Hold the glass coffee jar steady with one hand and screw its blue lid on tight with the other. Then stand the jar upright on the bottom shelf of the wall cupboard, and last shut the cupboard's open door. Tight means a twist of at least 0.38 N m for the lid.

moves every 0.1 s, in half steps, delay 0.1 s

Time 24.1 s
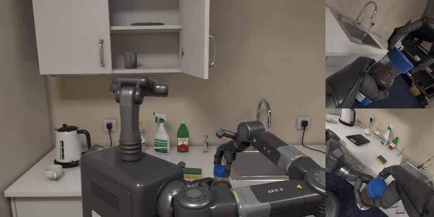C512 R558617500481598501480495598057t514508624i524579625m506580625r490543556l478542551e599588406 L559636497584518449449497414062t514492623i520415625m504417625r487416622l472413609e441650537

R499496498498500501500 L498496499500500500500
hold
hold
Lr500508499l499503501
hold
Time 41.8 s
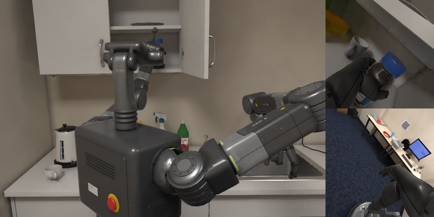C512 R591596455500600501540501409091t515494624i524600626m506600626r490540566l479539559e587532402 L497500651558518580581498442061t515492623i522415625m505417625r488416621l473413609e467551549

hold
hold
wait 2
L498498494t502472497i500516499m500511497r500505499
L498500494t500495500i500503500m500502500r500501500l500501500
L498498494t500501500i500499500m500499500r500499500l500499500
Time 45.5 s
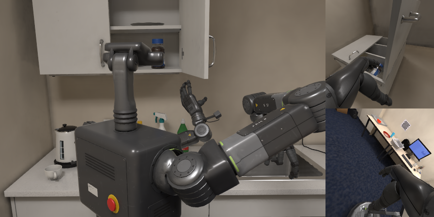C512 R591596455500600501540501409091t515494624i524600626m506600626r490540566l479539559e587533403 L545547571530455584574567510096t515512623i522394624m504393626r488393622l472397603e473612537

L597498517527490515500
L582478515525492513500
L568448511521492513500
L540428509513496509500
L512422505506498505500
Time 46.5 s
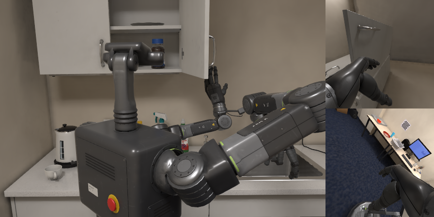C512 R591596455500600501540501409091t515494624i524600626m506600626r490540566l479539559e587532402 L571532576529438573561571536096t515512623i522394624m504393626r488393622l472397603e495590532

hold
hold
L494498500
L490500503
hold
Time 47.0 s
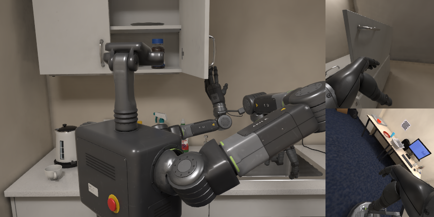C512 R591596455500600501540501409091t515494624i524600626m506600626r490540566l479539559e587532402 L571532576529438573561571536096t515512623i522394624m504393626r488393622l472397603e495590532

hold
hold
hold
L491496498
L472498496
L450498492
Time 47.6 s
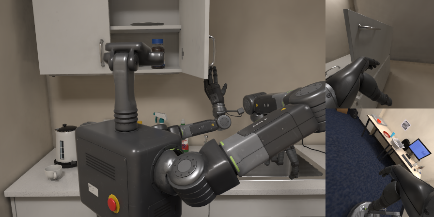C512 R591596455500600501540501409091t515494624i524600626m506600626r490540566l479539559e587532402 L570532576529438573561571536096t515512623i522394624m504393626r488393622l472397603e494590532

L431498487
L424496483
L420498482
L412496485r499499500
L403498490
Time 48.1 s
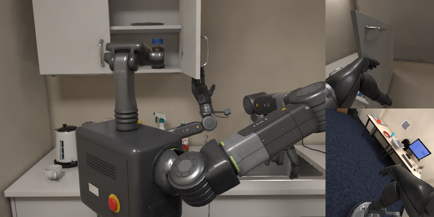C512 R591596455500600501540501409091t515494624i524600626m506600626r490540566l479539559e587532402 L553533573530439573561571535096t515512623i522394624m504393626r488394622l473399604e478600541

L398498495l498496498e411516529
L395498506l498496498
L393498518l498496498
L388500530
L388498536
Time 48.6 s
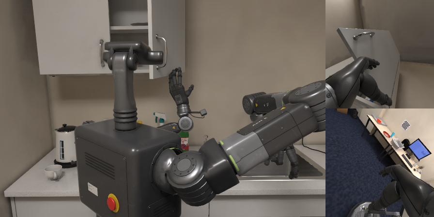C512 R591596455500600501540501409091t515494624i524600626m506600626r490540566l479539559e587532402 L526533574530438573561571536096t515512623i522394624m504393626r487393622l472395602e453604549

L392498545
L401500553e406480505
L414498561l499500500e420474503
L426496566
L439496567l500501500
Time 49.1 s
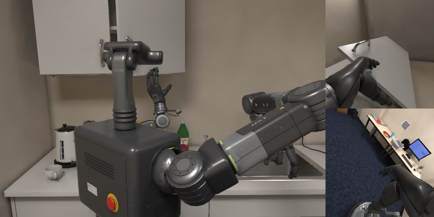C512 R590596455500600501540501409091t515494624i524600626m506600626r490540566l479539559e587532403 L501533588529438573561571536096t515512623i522394624m504393626r487393622l471395602e427601551

L449498566
L457496565l500499500
L463498563l500498499
L469496557
L476496553
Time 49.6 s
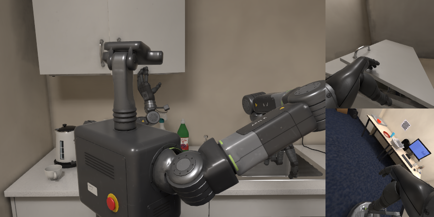C512 R591596455500600501540501409091t515494624i524600626m506600626r490540566l479539559e587532403 L489533606529438573561571536096t515512623i522394624m504393626r487393622l472396602e419597550

L483498547
L487500541
L492498536
L494496529
L494498523
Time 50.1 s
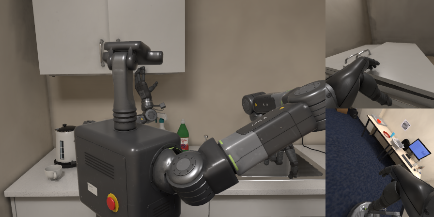C512 R590596455501600501540501409091t515494624i524600626m506600626r490540566l479539559e587532403 L485533618529438573561571536096t515512623i522394624m504393626r487393622l472396602e421596551

L494498516
L496496507
hold
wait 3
L501496496
L505496494
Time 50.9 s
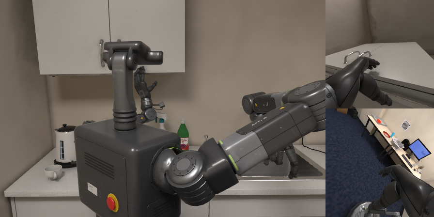C512 R590596455501600501540501409091t515494624i524600626m506600626r490540566l479539559e587532403 L484533622529438573561571536096t515512623i522394624m504393626r487393622l472396602e422595552

hold
hold
hold
hold
L499514477e484500496
L499532456
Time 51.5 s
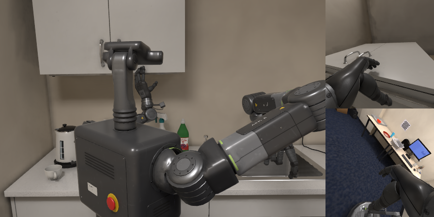C512 R590596455500600501540501409091t515494624i524600626m506600626r490540566l479539559e587532403 L484533621529438573561571536096t515512623i522394624m504393626r487393622l472396602e423595552

L500548437
L500556429
L500554431
L499548440
L498534452
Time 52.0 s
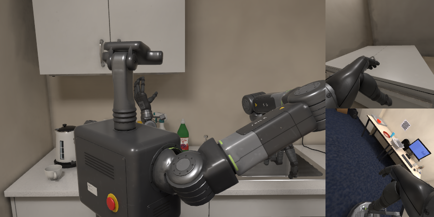C512 R590596455500600501540501409091t515494624i524600626m506600626r490540566l479539559e587532403 L484547606529438573561571535096t515512623i522394624m504393626r487393622l472396602e414599548

L500522465
L500510479
hold
hold
hold
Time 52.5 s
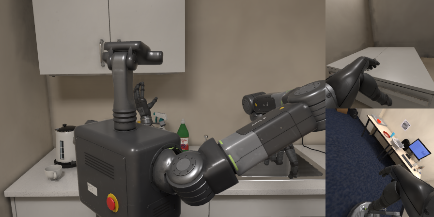C512 R591596455500600501540501409091t515494624i524600626m506600626r490540566l479539559e587532403 L484551600529438573561571536096t515512623i522394624m504393626r487393622l472396602e411601547

hold
L501498496
hold
hold
hold
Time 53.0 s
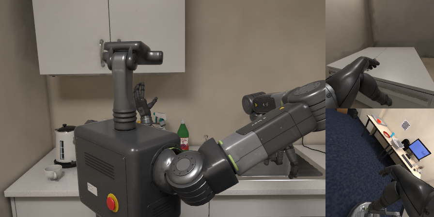C512 R590596455500600501540501409091t515494624i524600626m506600626r490540566l479539559e587532403 L484551600529438573561571536096t515512623i522394624m504393626r487393622l472396602e412601547

hold
hold
hold
hold
hold
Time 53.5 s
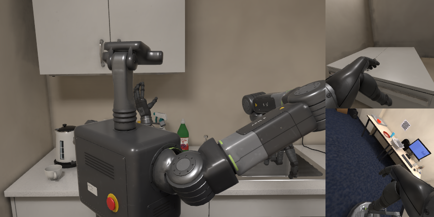C512 R590596455500600501540501409091t515494624i524600626m506600626r490540566l479539559e587532403 L484552600529438573561571536096t515512623i522394624m504393626r487393622l472396602e412601547

done
